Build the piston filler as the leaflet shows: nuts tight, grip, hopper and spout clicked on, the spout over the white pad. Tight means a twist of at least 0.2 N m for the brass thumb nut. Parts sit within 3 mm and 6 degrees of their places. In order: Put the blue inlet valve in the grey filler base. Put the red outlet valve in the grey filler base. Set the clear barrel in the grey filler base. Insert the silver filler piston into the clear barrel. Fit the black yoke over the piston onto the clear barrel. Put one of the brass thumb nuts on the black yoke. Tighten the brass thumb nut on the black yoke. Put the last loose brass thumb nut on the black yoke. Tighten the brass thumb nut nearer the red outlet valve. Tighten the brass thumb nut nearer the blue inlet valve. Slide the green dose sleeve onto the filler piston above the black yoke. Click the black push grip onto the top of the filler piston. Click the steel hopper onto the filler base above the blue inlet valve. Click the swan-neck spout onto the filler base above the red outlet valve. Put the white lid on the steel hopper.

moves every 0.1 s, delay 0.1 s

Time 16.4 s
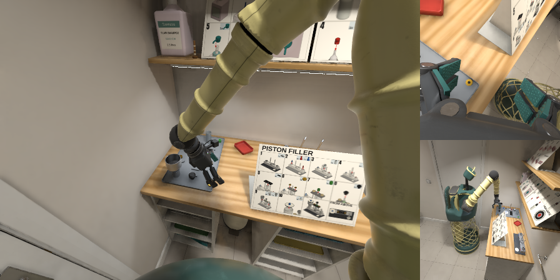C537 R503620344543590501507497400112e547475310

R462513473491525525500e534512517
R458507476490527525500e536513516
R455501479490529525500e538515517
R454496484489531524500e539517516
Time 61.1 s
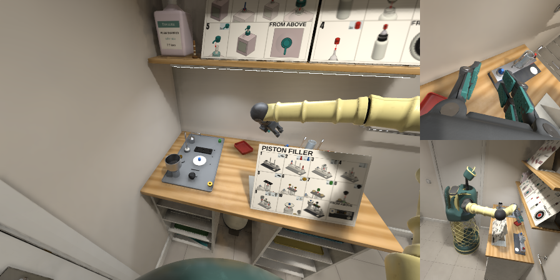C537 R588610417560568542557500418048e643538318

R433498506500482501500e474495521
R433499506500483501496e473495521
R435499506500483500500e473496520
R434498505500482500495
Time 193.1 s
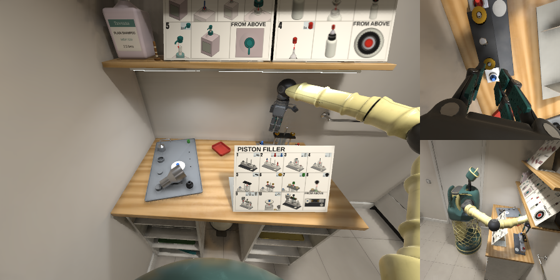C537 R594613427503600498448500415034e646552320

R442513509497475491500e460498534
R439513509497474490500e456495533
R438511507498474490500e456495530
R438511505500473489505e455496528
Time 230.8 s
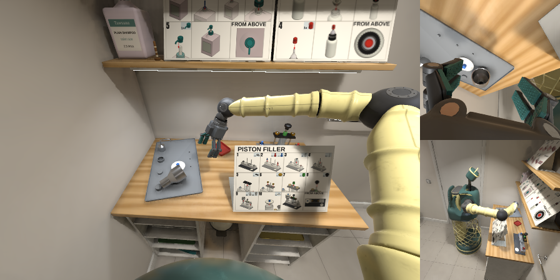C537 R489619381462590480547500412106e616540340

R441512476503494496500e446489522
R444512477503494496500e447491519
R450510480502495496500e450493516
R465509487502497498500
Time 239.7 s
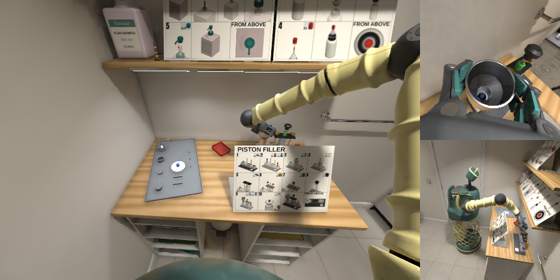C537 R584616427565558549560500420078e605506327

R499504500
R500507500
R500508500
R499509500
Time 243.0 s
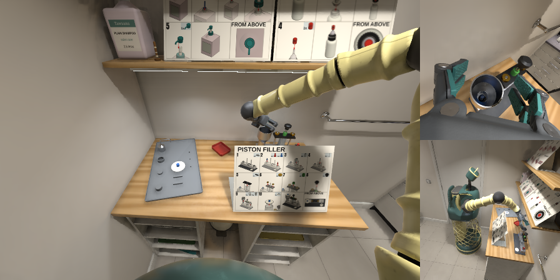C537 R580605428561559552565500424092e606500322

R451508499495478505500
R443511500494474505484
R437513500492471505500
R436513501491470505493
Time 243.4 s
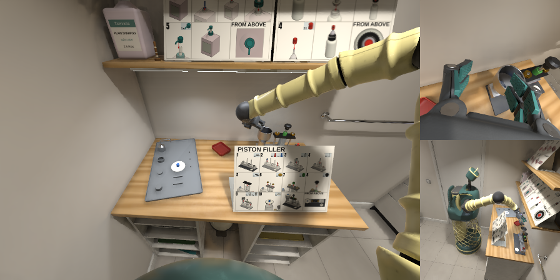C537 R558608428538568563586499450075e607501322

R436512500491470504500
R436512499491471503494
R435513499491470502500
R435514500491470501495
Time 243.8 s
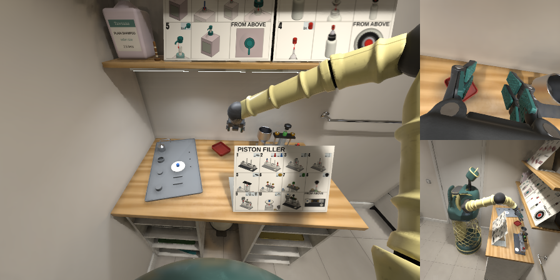C537 R530614427507578563600499491062e603505327

R435513501491470500500
R434513501491470500494
R435512500491470498500
R437511500491470497494
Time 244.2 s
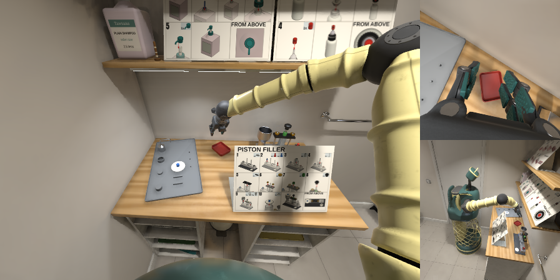C537 R503619428483585549594499534050e595513337

R437511500491470496500
R437512500492470495500
R435512500492469494500
R436511501493470492500
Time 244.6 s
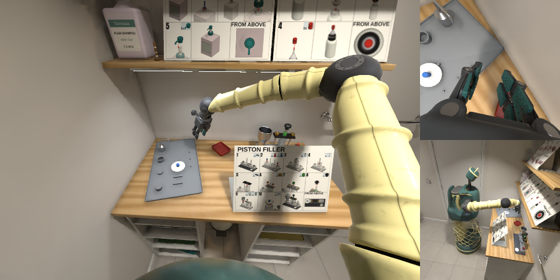C537 R476624428473592527570499572043e581531349

R437508501494470491500
R438505501495469490500
R438503502496469488500
R438502504497470487500e418541506
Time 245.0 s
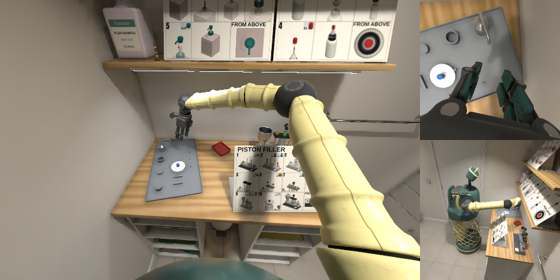C537 R449627428479598506531500595043e552546357

R443502504499472488500e417540501
R451503505500475489500e421531491
R464501503502482491500e436519489
R478503501502489494500
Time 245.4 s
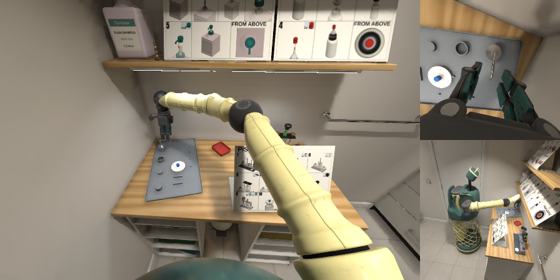C537 R426628430495600498491502600043e519560355

R491502501502494497500
R496502501
hold
R499500500501500499500
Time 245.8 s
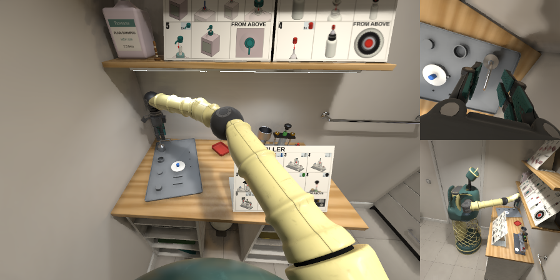C537 R421629430499600499484501599043e513562353

R500500500
hold
hold
R501499500
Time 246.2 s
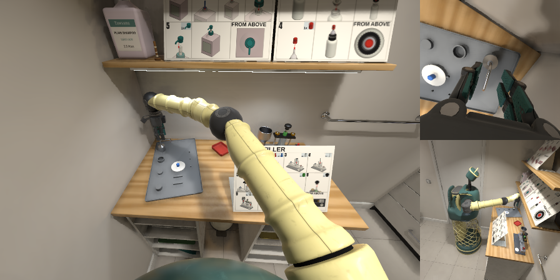C537 R422629430500600500484500599043e513562353

R501503499
R500512498500499500500
R500521497500498500500
R500525499
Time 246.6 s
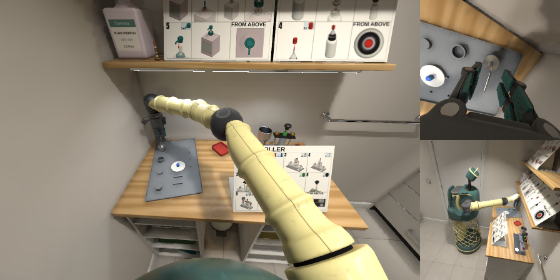C537 R422634430500600500482500598043e514564354

R500523500
R499517499
R499509499
R500503500
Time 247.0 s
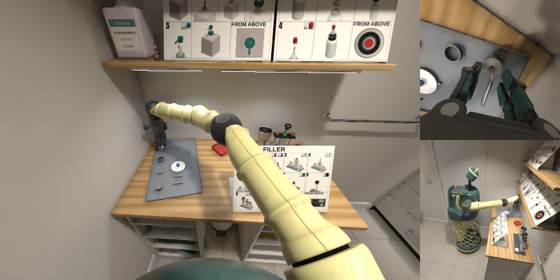C537 R422641429500600500482500598043e514568354

hold
R500500500500500500472
hold
hold
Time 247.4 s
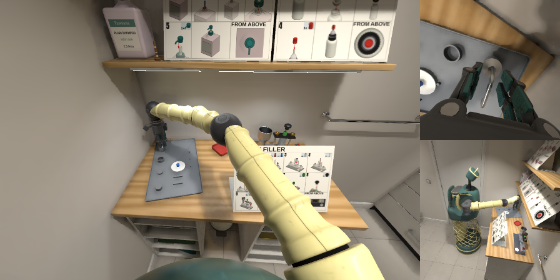C537 R422642429500600500482500598022e514568354

hold
R500499500500500500485
hold
hold
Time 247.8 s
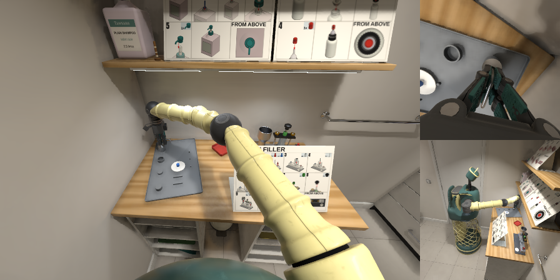C537 R422641429500600500482500598007e514568354

hold
hold
R500493500
R500485500
R501481499
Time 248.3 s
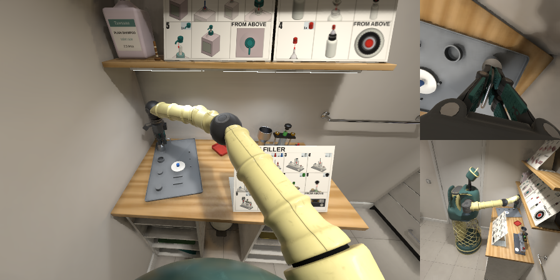C537 R422639429500600500482500598007e514567354

R501483499
R500490500
R500496500
hold
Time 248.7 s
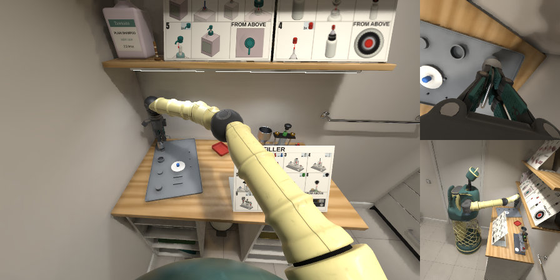C537 R422634429500600500482500598007e514564354

hold
hold
R509498498500502500500
R519496497500504500500
R531493496500507500500
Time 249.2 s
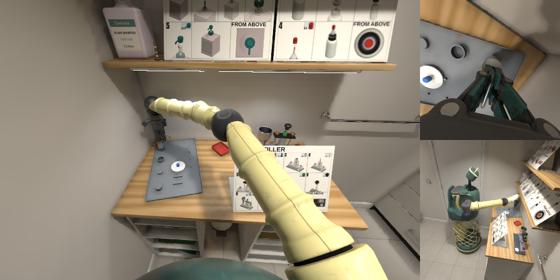C537 R424634429501600500484500599007e520562355

R539493493500509500500
R548494491499510500500
R555495490499512499500
R563495490499514499500
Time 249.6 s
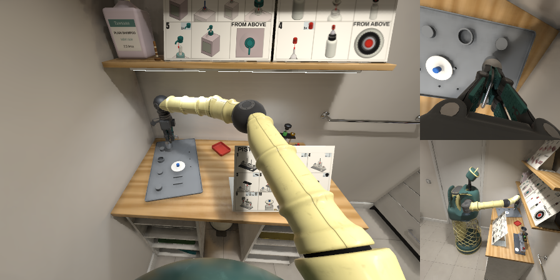C537 R442631426501600501498499600007e543554358

R565496489499514499500
R566495488499515499500
R565494487498515499500
R567493487498515499500
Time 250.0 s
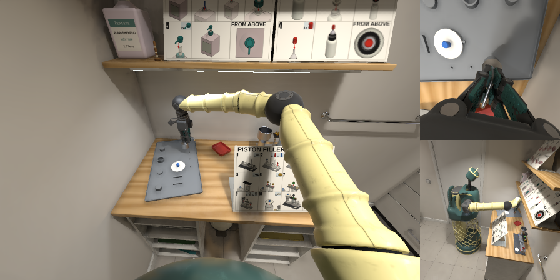C537 R470630421502600501519499598007e571547356

R567495488499515499500
R566494489499515499500
R566494489498515499500
R566493489498515499500
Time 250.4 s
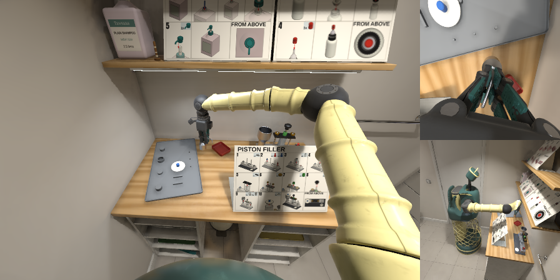C537 R498627416503600499540500591007e596542349

R565493489499515499500
R565493489499515498500
R565494489499515498500
R566493490499515499500
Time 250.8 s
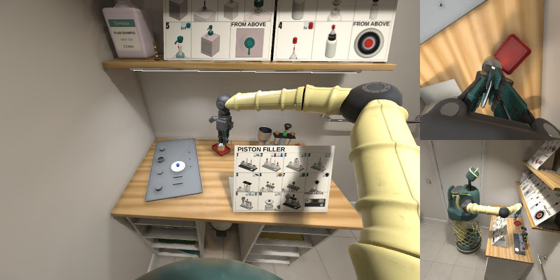C537 R526625411503600498560500580007e618538338

R566493490499515499500
R566493490499515499500
R566494490499515499500
R567494490499516499500
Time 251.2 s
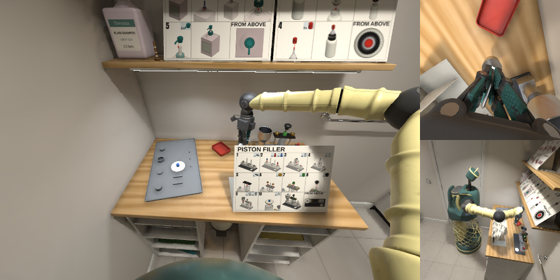C537 R555622407503600496576500565007e637537323

R567495490499516499500
R569495491499516499500
R569494492499515499500
R567494494499515499500e529508467
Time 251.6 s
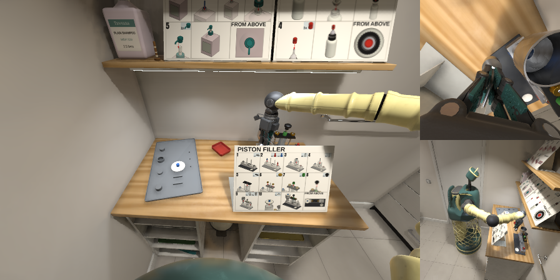C537 R584620403503600494589500545007e652539308

R565494495499516499500e526511470
R565494498500516500500
R566493500500516500500
R562493503501516499500
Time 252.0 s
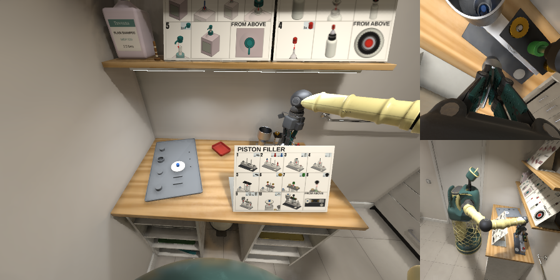C537 R612618402501600494597501524007e662543296

R553494508501515499500
R543496515502513499500
R533499521503512499500
R521502526503510499500
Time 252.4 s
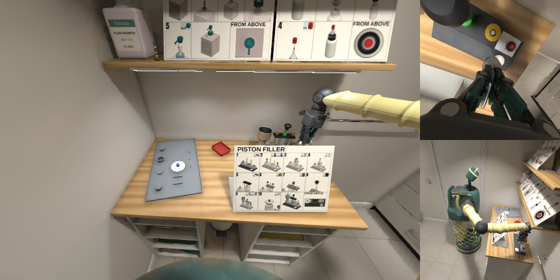C537 R634616406499600495600501502007e664545293

R512504528503508499500
R505506522503505499500
R501506514
R499504507502501499500
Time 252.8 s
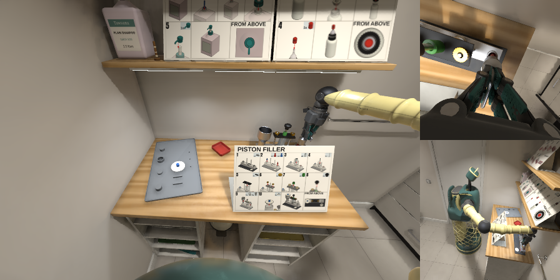C537 R640619416500600499600500492007e661545299

R498502504
hold
hold
hold
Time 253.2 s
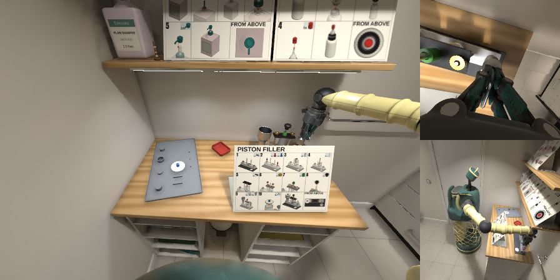C537 R639620417500600500600500491007e660546300

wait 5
R498504500
R497510500
R497511500
R499508500
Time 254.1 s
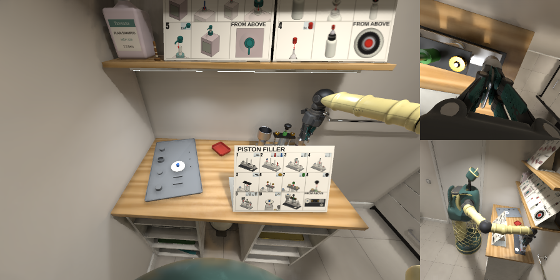C537 R639623417500600500600500491007e660547301

R499503500
hold
R499499500
hold
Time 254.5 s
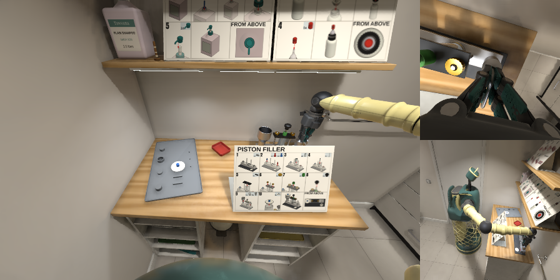C537 R639624418500600500600500491007e660547301

hold
R500499500
R500500500500501501500
R499502500
R499504500500500500500
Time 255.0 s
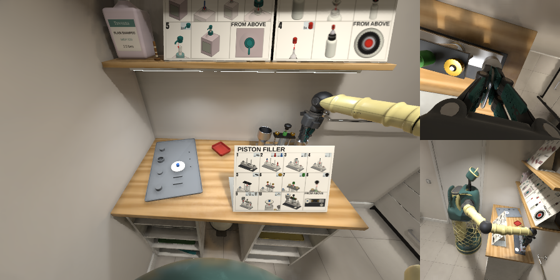C537 R639625418499600500600501491007e660547301

R499505500
R499507500
R499508499
R500509499
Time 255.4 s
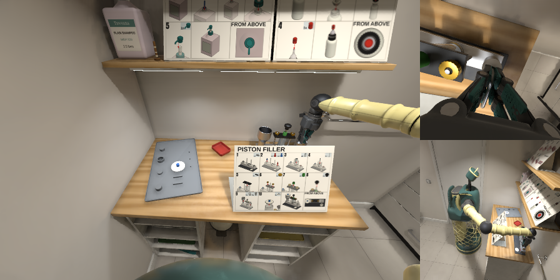C537 R639628418499600500600500491007e660548301

R500508500
R499506500
R499505500
hold
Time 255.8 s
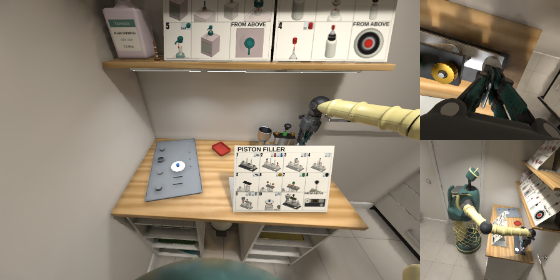C537 R639630418500600500600500491007e660549302

hold
R500500499
R500496499
hold
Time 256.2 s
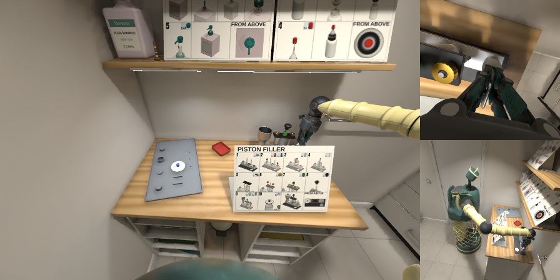C537 R639630418500600500600500491007e660549301

hold
R500497499
R500498499500500500521
R500499499
hold
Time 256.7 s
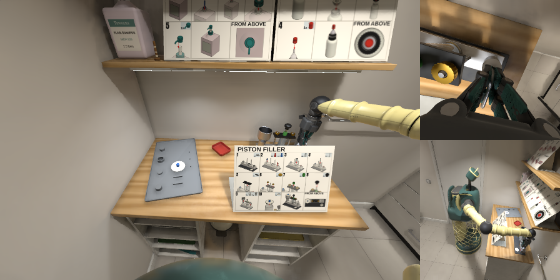C537 R639630418500600500600500491021e660549301

hold
R498498500
R497488500
R497477499
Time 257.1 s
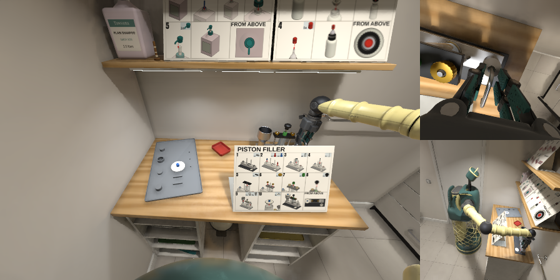C537 R639629418500600500600500491028e660548301

R496472494
R493475487501499500500
R484479482502499500500e511497480
R474482479503499500503
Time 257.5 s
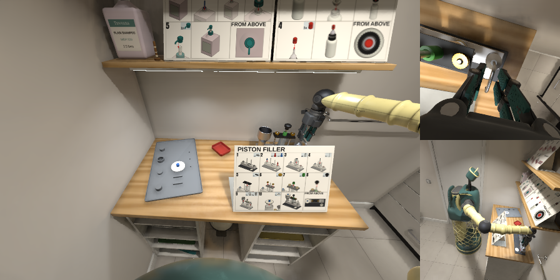C537 R637619414500600501600501492028e663545296

R461487480504499499500
R450492483504499499503
R440497488505499500500
R436501492505499500500
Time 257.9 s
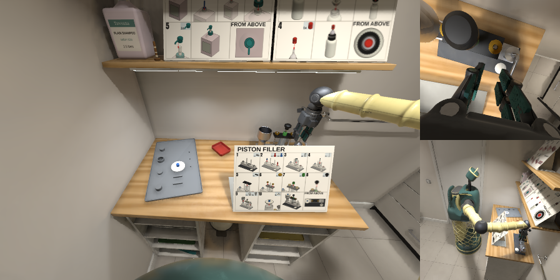C537 R619614406501600508600500493033e664542292

R436503494505499500500
R436504494506499500504
R436505495506499500500e485492519
R435505496506499501500e482493523
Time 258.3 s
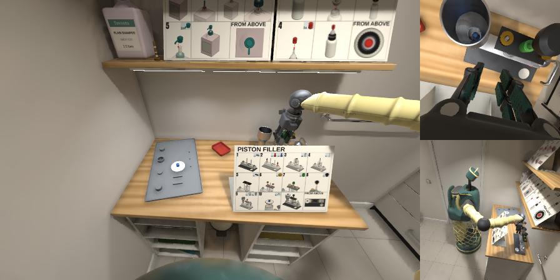C537 R591615403502599517600499494037e658538299

R433506496506499501500e477490526
R431506495506499501503e474488528
R433507494506499500500e471489529
R435507493506499500500e469489529
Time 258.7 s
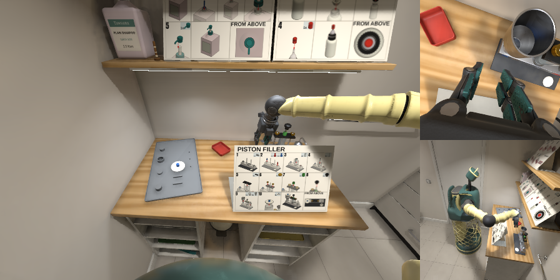C537 R563618401501597525600500495040e647533311

R436507493506499501500e466490530
R435506494507498501503e463490530
R435507495507498500500e459490531
R435508496507499500500e455493532
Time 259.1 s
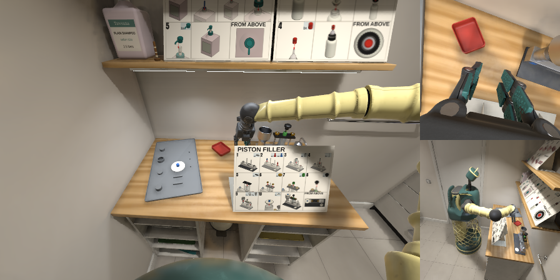C537 R535621399501594534600500497043e631528324

R436510496507499500500
R436512495508498500500
R437511495509498501500
R437511494509498501500
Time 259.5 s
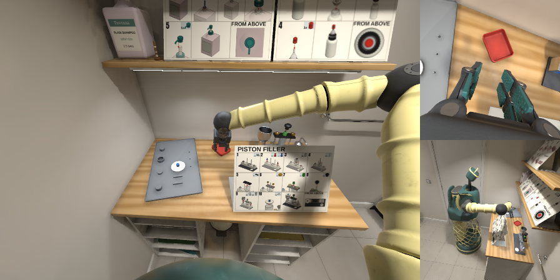C537 R507626397501590544600499499043e608525337

R437513495510498500500e444506527
R435515496511498500500
R434517495511498501500
R436516495511498501500
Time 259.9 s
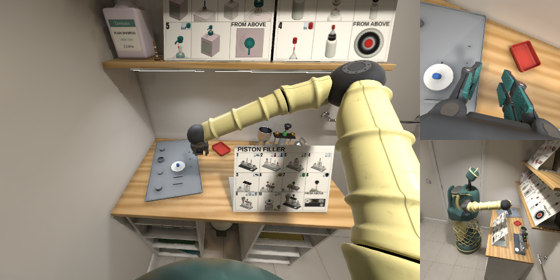C537 R480632394499582557600500502043e582529348

R442515495511498501500
R450514495510498501500
R465512497507498500500
R480509498504499500500
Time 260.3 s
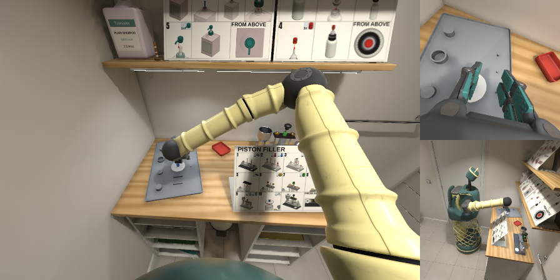C537 R457638392497573568600500504043e560534353

R490506499503499501500
R494504499
hold
hold
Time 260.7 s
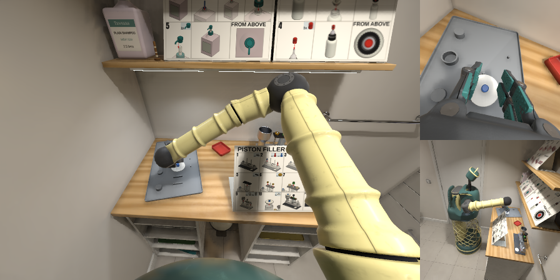C537 R452641392496571570600500505043e556536354

hold
hold
hold
R501500501
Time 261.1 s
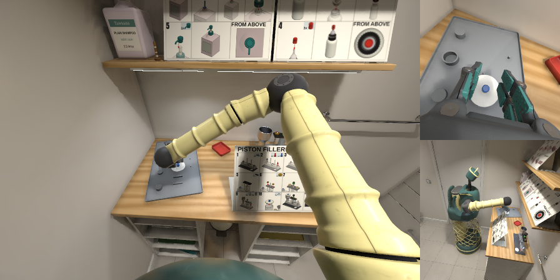C537 R452641392496571570600501505043e557536354

hold
hold
hold
R499510499
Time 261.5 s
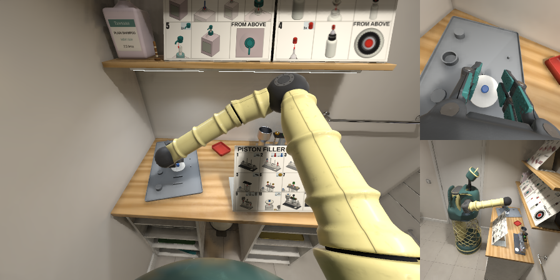C537 R452641392496571570600501505043e557536354

R499518498
R498519499
R499514499
R500507499
